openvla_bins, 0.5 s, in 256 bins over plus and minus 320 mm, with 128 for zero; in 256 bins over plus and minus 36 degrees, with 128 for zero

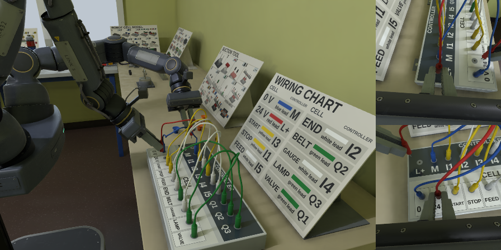R -89 58 807, 65 62 43, 20 41 -89, 10. L 7 8 887, 21 92 -32, -96 13 -26, 10. Base. Camera 1267, 0 -91 -42

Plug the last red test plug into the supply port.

132 129 130 128 129 128 0 129 136 127 128 128 128 0 128 128 128
